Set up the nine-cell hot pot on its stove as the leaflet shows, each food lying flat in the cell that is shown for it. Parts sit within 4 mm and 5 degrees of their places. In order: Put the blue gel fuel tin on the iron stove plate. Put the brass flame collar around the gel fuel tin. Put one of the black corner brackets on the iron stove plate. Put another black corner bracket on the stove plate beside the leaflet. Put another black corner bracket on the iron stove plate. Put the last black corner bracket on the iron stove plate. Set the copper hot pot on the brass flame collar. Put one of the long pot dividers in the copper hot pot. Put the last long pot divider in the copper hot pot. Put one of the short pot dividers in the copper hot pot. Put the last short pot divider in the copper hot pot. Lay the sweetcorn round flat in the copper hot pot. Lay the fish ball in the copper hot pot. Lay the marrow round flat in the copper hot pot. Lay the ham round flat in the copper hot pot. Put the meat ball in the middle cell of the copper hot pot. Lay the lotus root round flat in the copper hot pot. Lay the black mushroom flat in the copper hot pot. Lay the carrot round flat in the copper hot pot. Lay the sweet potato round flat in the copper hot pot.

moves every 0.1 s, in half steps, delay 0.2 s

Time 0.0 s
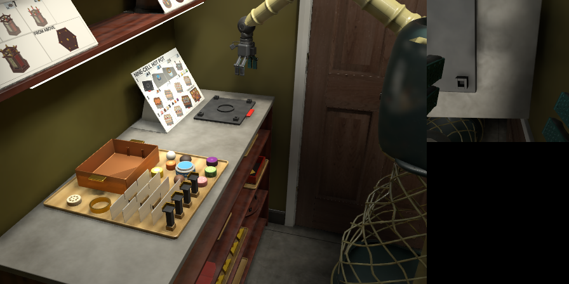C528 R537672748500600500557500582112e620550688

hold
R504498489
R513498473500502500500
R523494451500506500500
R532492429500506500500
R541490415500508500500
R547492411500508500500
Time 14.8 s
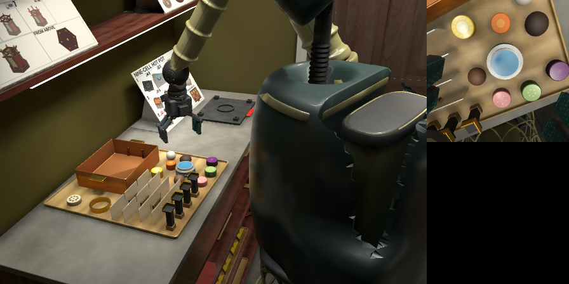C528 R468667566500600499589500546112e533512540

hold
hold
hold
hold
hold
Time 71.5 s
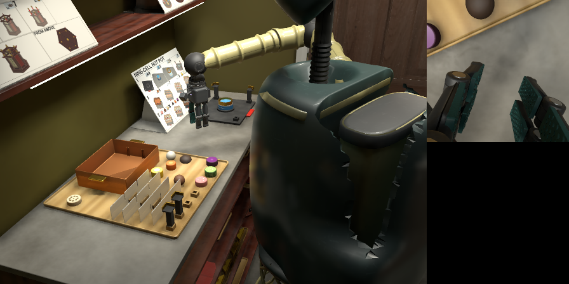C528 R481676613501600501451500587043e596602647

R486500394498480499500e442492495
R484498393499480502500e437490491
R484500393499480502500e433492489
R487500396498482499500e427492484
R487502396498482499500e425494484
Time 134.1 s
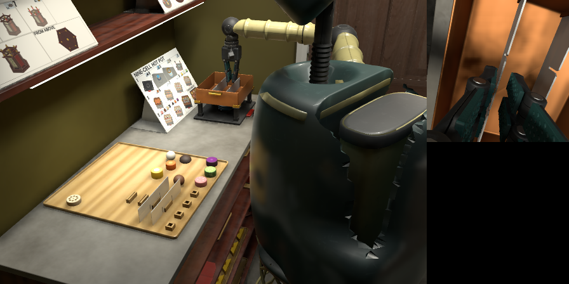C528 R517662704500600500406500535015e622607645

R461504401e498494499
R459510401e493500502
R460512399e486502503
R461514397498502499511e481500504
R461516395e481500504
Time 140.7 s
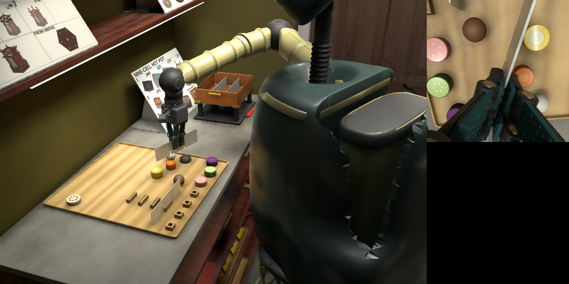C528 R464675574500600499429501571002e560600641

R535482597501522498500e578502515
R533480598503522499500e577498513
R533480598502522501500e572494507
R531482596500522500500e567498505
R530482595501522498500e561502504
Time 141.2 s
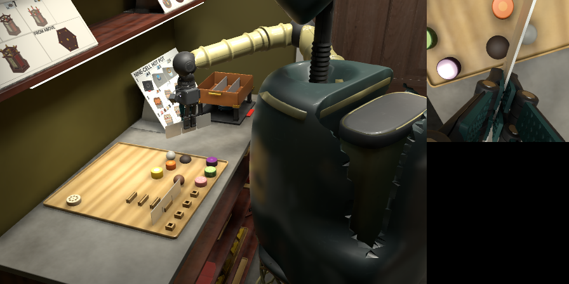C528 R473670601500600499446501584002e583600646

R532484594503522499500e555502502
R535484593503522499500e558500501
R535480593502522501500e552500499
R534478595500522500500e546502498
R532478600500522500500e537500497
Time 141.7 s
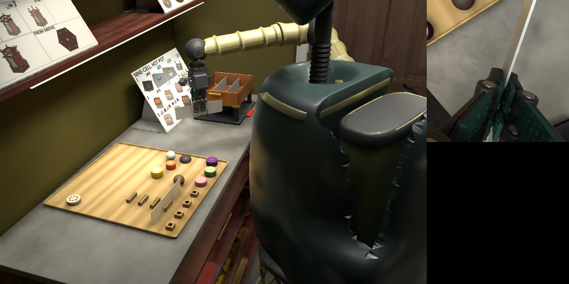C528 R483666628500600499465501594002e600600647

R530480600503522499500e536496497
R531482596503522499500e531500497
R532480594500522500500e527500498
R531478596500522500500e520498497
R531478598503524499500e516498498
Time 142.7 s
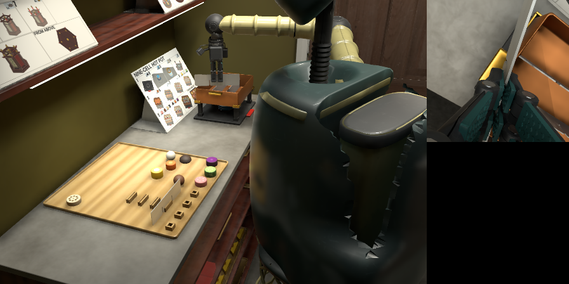C528 R501655683500600499507501600002e615600645

R530484593503522499500e487498501
R528488594503522499500e480502503
R527504586503520499500
R525522574502516501500
R518534554502512501500
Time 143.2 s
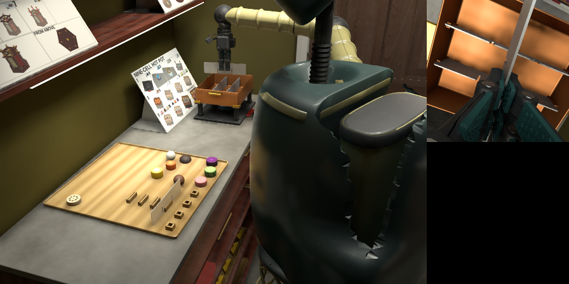C528 R510651709500600499528501596002e613600646

R506536528
R499528508503502499500
R496512499
hold
hold
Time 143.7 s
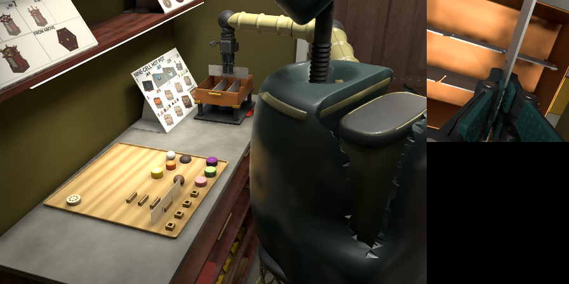C528 R514660719500600499535501593002e610603646

hold
hold
R499496497
R498496495
R498496495
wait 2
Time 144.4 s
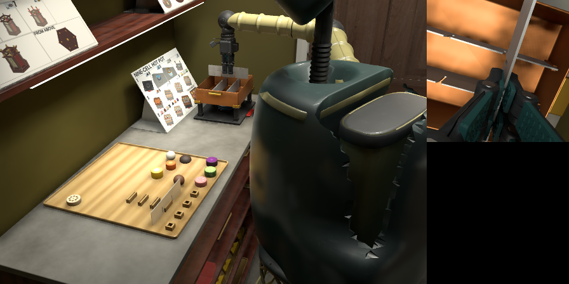C528 R514659719500600499535501594002e610603646

hold
R500506500
R499518502e502514501
R498530499e501518503
R498538499e501520503
R499538497
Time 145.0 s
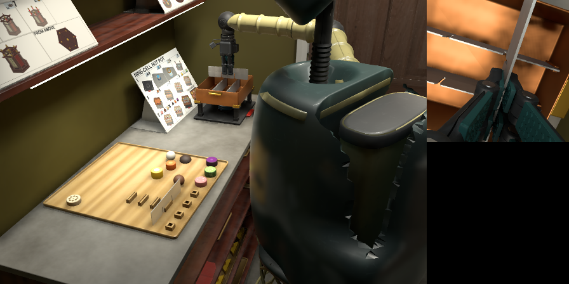C528 R514661719500600499535501594002e610604647

R501536498
R501526498
R501516498
R499512497
R499510497
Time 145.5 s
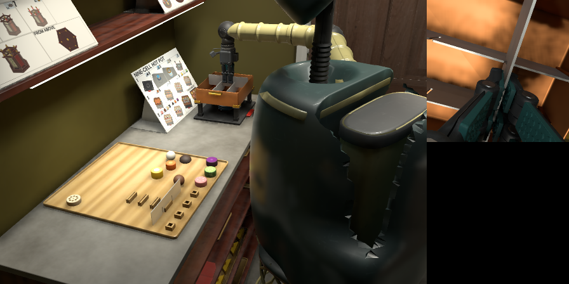C528 R514672719500600499535501594002e610608647

hold
hold
hold
R499510497
R499524497
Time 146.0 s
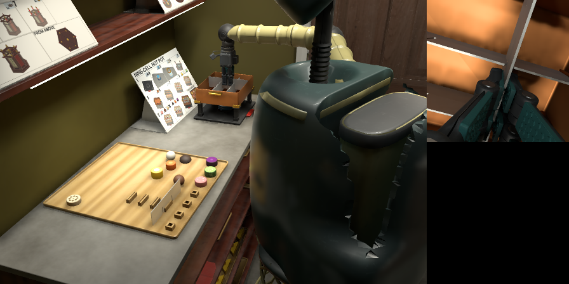C528 R514674719500600499535501594002e610609647

R499522497
R499512497500500500514
R499502497500500500509
hold
hold
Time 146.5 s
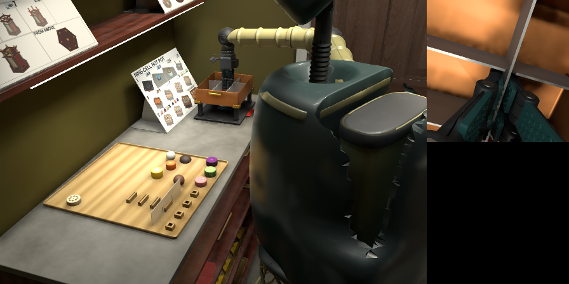C528 R514678719500600499535501594010e610610647

R500496500
R499478497
R497456497e503488497
R495436496e501482496
R495426492500498500500e501476496
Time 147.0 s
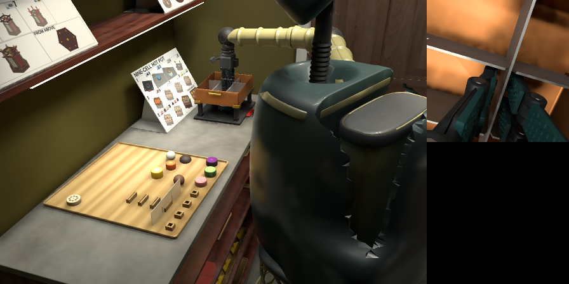C528 R513676719500600499535501594015e610609647

R491428469500492500500e510474495
R486442441501488498500
R480464419501484498500
R474486406500480500500
R468502400498476499500e519498496
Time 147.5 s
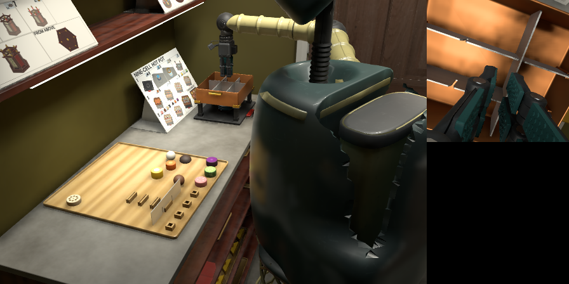C528 R511659712500600500530500595015e612603646

R469510398498476499500e513506499
R470512396498476499500e509504499
R470512394497476501511e509504499
R473512393497476501500e504500500
R472514390498476499500e496498500
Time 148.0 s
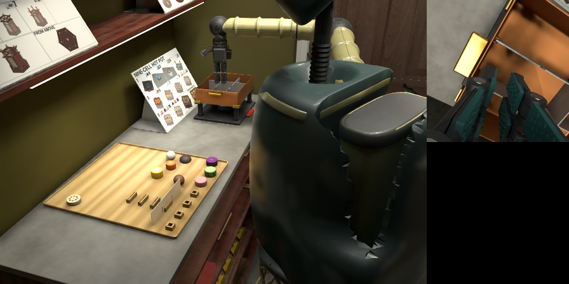C528 R503659683500600501507499600015e618602645

R470512390498476499500e491498501
R470510390498476499500e484500502
R470508390498478499500e480498503
R469510391497478501500e473496502
R467512393497476501500e464496503
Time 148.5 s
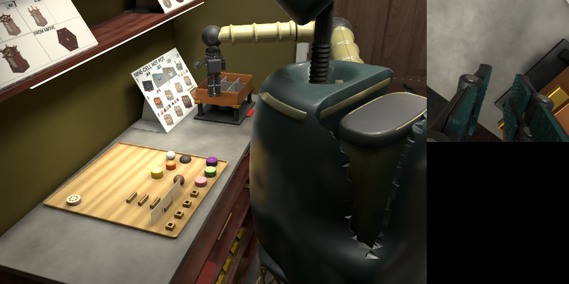C528 R496662656500600501487499599026e616601645

R465514392498476499500e455496504
R468514393498476499500e452496503
R471514392498476499500e454494502
R473512393498476499500e448496501
R470514394498476499500e444498502
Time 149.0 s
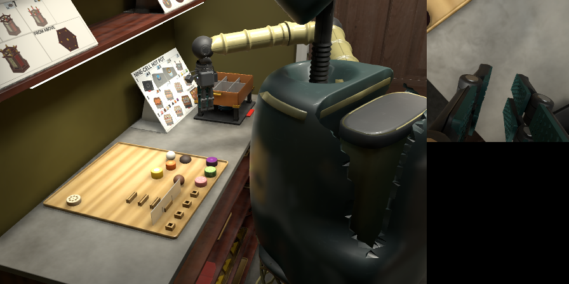C528 R487665627500600501466500594026e606600646

R468516395497478501500e436498499
R470514396497478501500e433496495
R472510395498476499500e428496493
R470508394500476500500e420496490
R468508395499476502500e417496487
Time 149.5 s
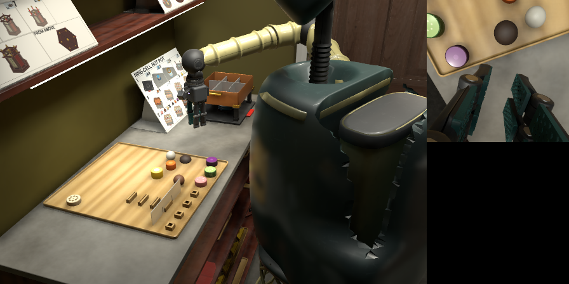C528 R480669598500600500446500584026e589598646

R470510396498478499500e414496484
R470512396498478499500e409500480
R466512394497476501500e405502474
R467512393499476502500e403502469
R471514392500476500500e400504463
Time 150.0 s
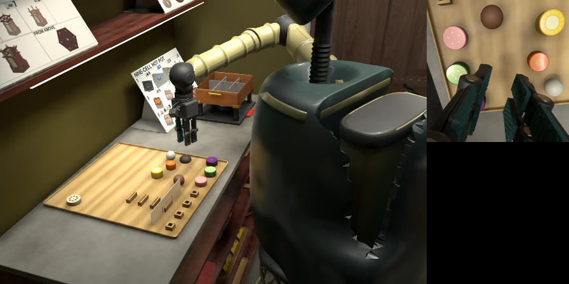C528 R471672569501600500428500570026e565597642

R473514393500476500500e402508460
R472514395497478501500e409506458
R473518397497478501500e410508454
R475524404500478500500e413514453
R477532416500482500500e423518455
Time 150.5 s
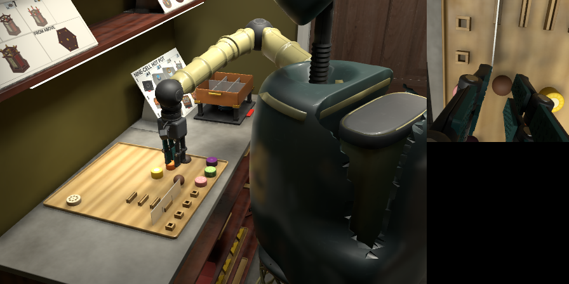C528 R463676540501600500415500552026e538598631

R482538431497486501500e438524461
R490542455497490501500e460526476
R497540480e480524490
R500522496499498502500e494514498
R501506498e498508499
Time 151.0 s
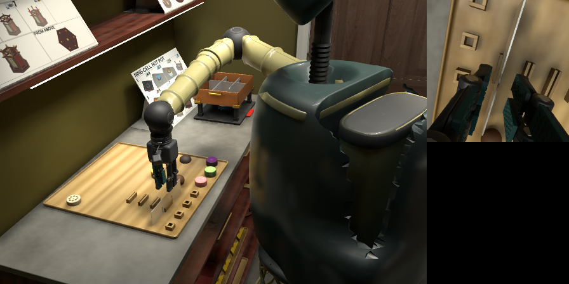C528 R458685519501600500407501538026e518603620

R501500498
hold
hold
hold
R501500503
hold
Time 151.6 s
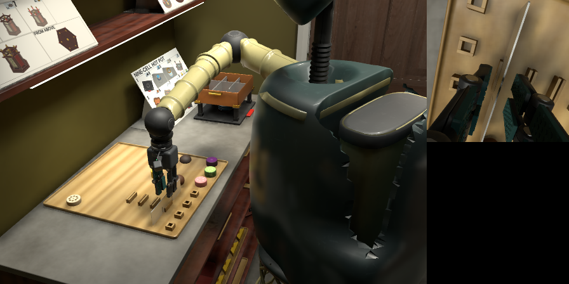C528 R457688518500600500407500537026e517605620

hold
hold
R498520499
R498538499
R498546499e491528496
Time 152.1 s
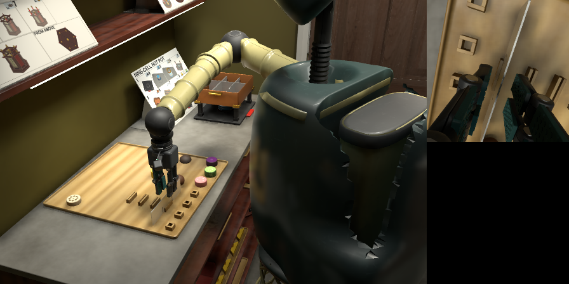C528 R458688519500600500407500537026e518605620

R498542499e490528494
R498532499e494518498
R500518500e498510499
R500506500e500504500
Re500502500
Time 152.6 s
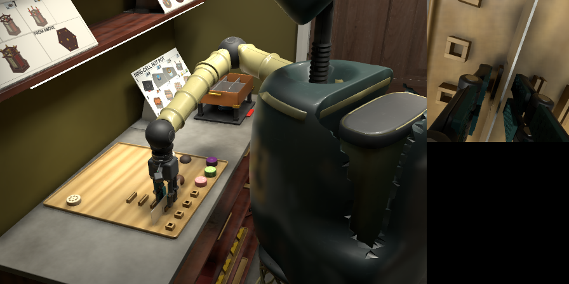C528 R457699518500600500407500537026e516610619

R500500500502502501474
R500500500
R500500500500500500500
hold
R500496500
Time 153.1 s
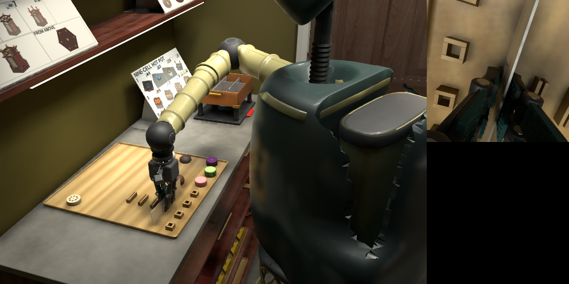C528 R457700518500600500407500538001e515611619

R500478500
R500458500e507478503
R503442508500502500500e516472508
R507440522501506498500e528466517
R515452549501512498500e547472529
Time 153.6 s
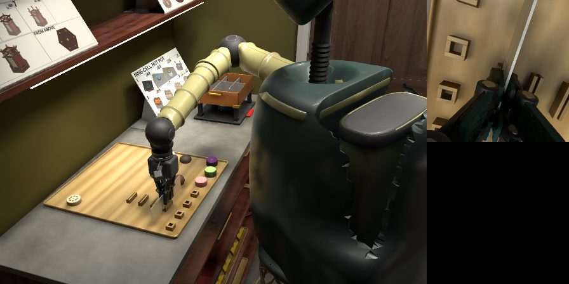C528 R457695519500600500407500537002e516608619

R524472576500518500500e574480548
R527480592498522499500e585486552
R526480598500524500500e588490549
R524482597500526500500e591492546
R526482600501526498500e590490539
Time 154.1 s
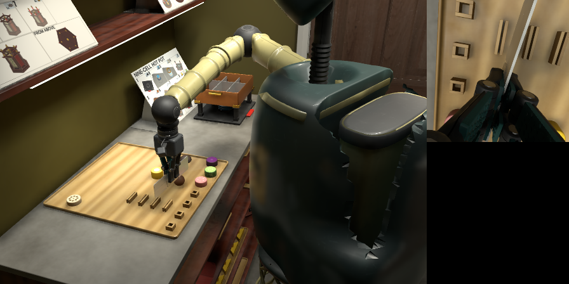C528 R462684534500600500413500550002e532602629

R527480601501524498500e591490535
R527480601502524501500e591492531
R527482601502524501500e589494526
R527484601501524498500e588496523
R527484601501526498500e586500521
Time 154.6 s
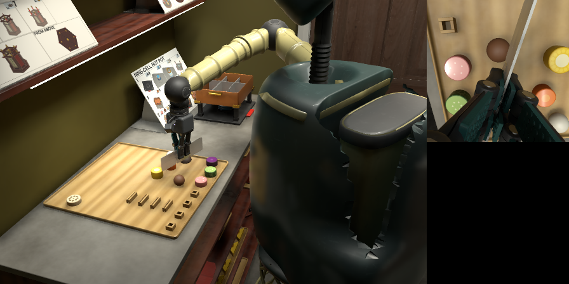C528 R469679562500600499427500569002e558600640

R527480601500526500500e586498516
R527478601502524501500e582494510
R529480603503524499500e576496508
R526480604501524498500e569500505
R524480604500524500500e561502502
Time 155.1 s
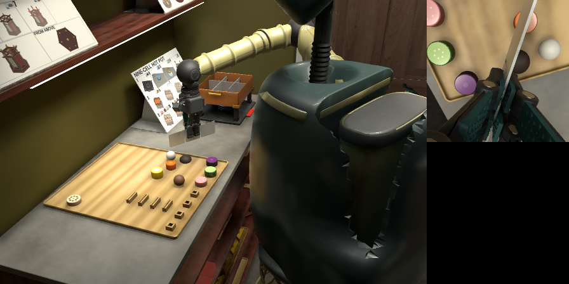C528 R477674591500600499446500584002e583599646

R525482602502526501500e558502501
R527480603503526499500e554498499
R528480599501524498500e550498498
R528480599500524500500e548500497
R528480599502524501500e544502498
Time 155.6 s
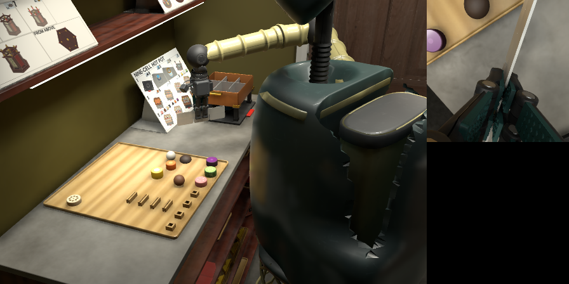C528 R484669620500600499468501595002e601600646

R530480600503524499500e536500497
R528480599503526499500e531502497
R525480596502526501500
R527480596502524501500
R529480597500524500500e516498498
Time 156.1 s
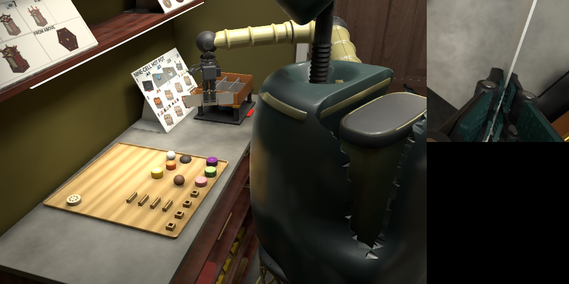C528 R493663650500600499493501600002e614600646

R527482601501524498500e509502499
R525484602503524499500e504504500
R523484601502526501500
R523482597502526501500
R520488592503522499500
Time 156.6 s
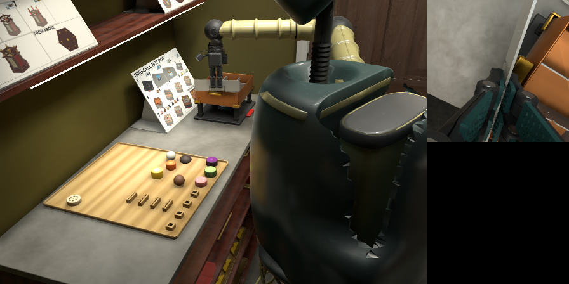C528 R500659676500600499514501599002e617601645

R518498582503520499500e486506503
R511510560503514499500
R507520533503508499500
R502512511
R498502499
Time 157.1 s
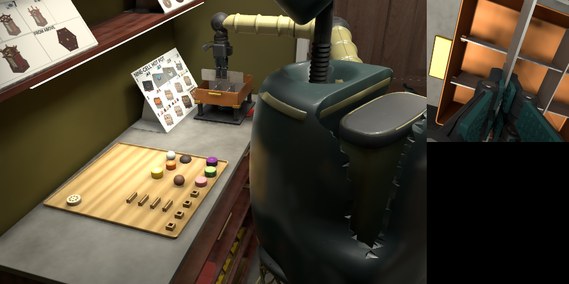C528 R506658699500600499534501594002e614601646

hold
hold
hold
hold
hold
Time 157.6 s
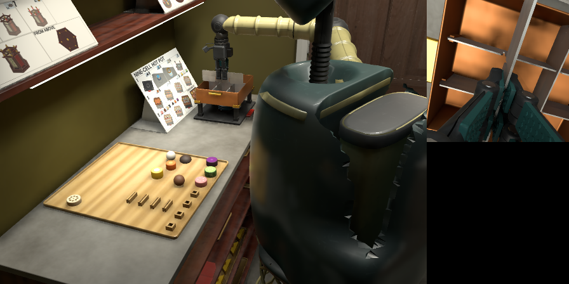C528 R506660701500600500535500594002e613601646

R497496497
hold
R499498497
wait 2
R501508498
R501520498
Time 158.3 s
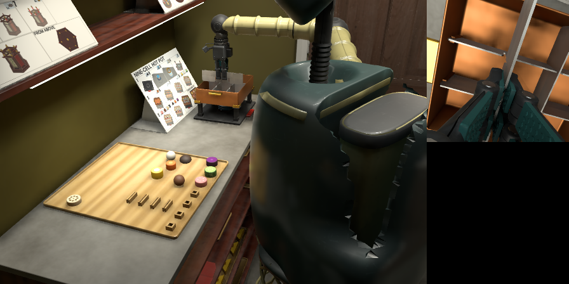C528 R506660701500600500535500594002e613601646

R501530498
R499536497
R498540499e504520501
R496536499
R498526499
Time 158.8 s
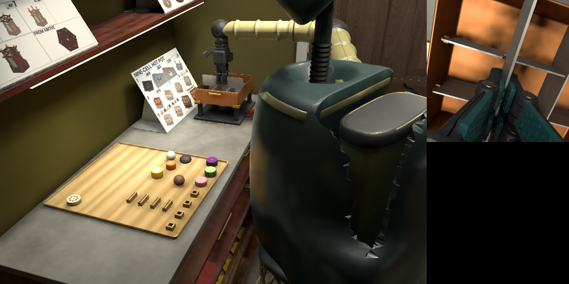C528 R506667701500600499535500594002e613603646

R499516497
R499510497
R501508498
R501504498
hold
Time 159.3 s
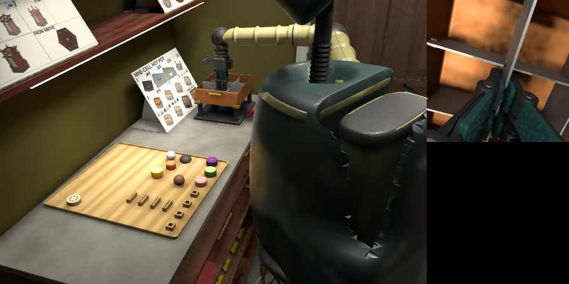C528 R506674701500600499535500594002e613606647

R499498497
hold
R499500497
R499510497
R499522497
R497520497
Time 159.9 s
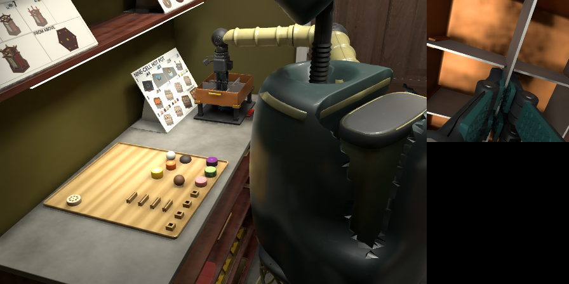C528 R506675701500600500535500594002e613607647

R497512497500500500514
R497504497499500502509
R499500497
hold
hold
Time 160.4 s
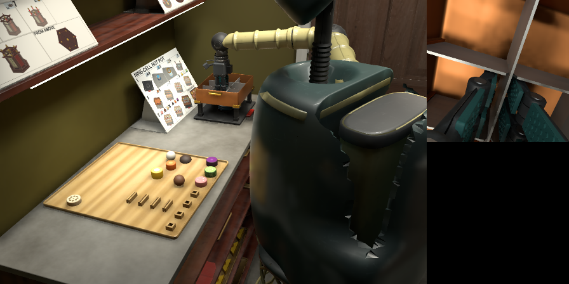C528 R506679700500600499535501594020e613608647

hold
R499498497501500498505
hold
R498496499
R500480500e503498499
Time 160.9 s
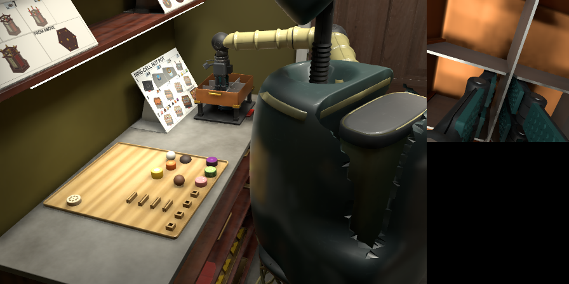C528 R506679700500600499535501594015e613608647

R500460500e505494498
R501440498e503482497
R497428492e501476496
R486430475500502500500
R477444455
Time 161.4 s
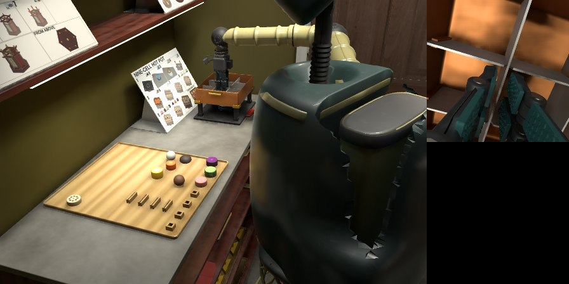C528 R506672701500600499535501594015e613606647

R468466432500502500500
R462490416500502500500e494492500
R457504411500502500500e491500501
R456514408500502500540e487500501
R458518409498504499540
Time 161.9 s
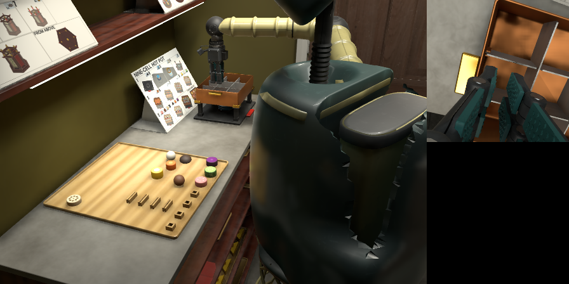C528 R498659684500600500537500593015e612600646

R461518408498504499540
R457518406497502501524e471496502
R455516405497502501500e469502503
R453516405500502500500e461500502
R453514405500502500500e457496500
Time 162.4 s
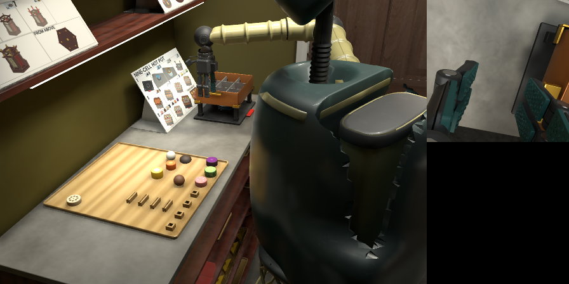C528 R488664661500600500539500592055e607599646

R454516407e451498500
R456516410498502499500e451498500
R457518406498504499500e447498499
R458518404e448496497
R457520406499502502500e444498495
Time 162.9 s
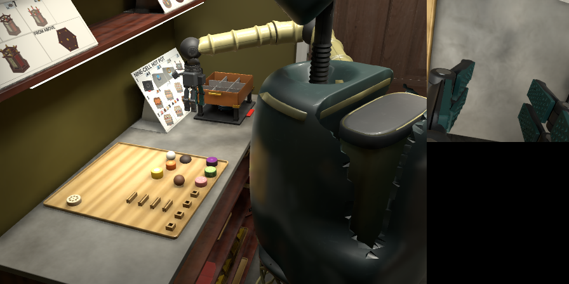C528 R475668635500600500541500591062e594598646

R459520407499502502500e440502494
R459522407500502500500e435502492
R457522406500504500500e430498488
R454518403e424502486
R451516404497502501500e423504483
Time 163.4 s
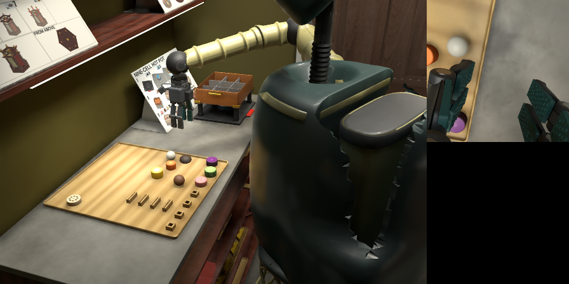C528 R464674610500600500544500590062e577598644

R451518404497502501500e419500477
R456522408e421504476
R459522413500502500500e424508475
R462526421e430510475
R467540431499502502500e435518475
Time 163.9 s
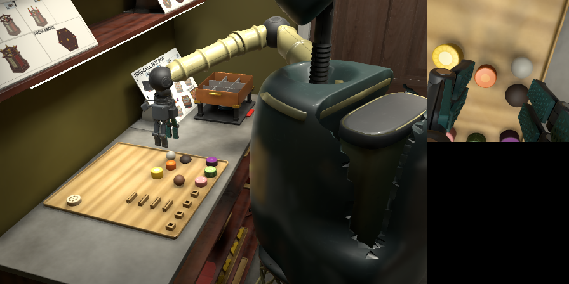C528 R451680583500600500546500589062e555598639

R472548444e446524479
R483546466e468526490
R493536484
R500520496500502500500
R501506498
